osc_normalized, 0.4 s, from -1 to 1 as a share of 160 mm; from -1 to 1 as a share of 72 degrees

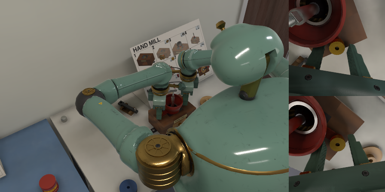R 458 -103 897, 1 0 -100, 84 -54 0, 41. L 439 35 898, 0 1 -100, -84 54 0, 40. Base. Camera -238 424 1731, 66 -31 -69, -45 -89 -2

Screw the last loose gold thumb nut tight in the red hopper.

[0.003, -0.002, 0.000, -0.007, 0.000, 0.611, 0.35, 0.005, 0.001, 0.001, -0.002, -0.006, 0.610, 0.51, 0.000, 0.000, 0.000]
